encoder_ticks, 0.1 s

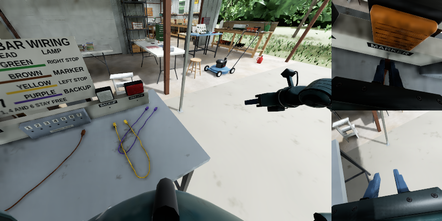R joints 114 84 -114 113 -110 44 29, 527 -391 177, 74 10 -67, 14 -99 0, 34. L joints -40 119 -36 65 45 22 -80, 394 769 62, 57 30 -77, 46 -89 -1, 12. Torso joints 385. Base. Head 0 40. Camera 114 0 473, 77 0 -64, 0 -100 0
3344,3005,746,3330,800,2551,2381,34,1591,3406,1639,2786,2560,2303,1135,12,385,0,0,2048,2047,2502

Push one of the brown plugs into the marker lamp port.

3344,3005,746,3330,800,2551,2381,34,1563,3408,1656,2765,2557,2312,1149,0,385,0,0,2048,2048,2502
